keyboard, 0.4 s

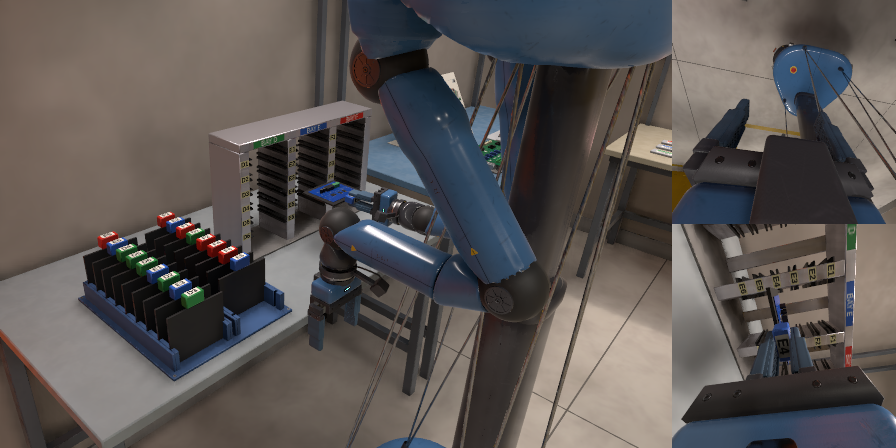R 83 629 1395, -84 0 54, 0 -100 0, 19. L 30 667 852, 0 100 0, 64 0 76, 94. Base. Camera 792, 2 45 89, 100 -5 0

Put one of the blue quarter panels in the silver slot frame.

R> a7 w6 x19
